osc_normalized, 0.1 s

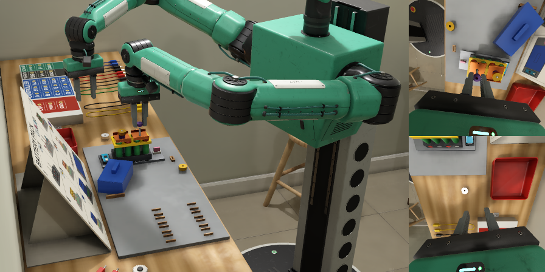R 547 -455 992, -1 1 -100, 99 -14 -1, 36. L 489 -236 978, 0 0 -100, 95 -31 0, 17. Camera 1294 1138 1767, -54 -71 -46, -81 59 3

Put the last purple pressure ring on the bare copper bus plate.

[0.000, 0.000, 0.000, 0.000, 0.000, 0.000, 0.34, 0.000, 0.000, 0.000, 0.000, 0.000, 0.000, 0.75]
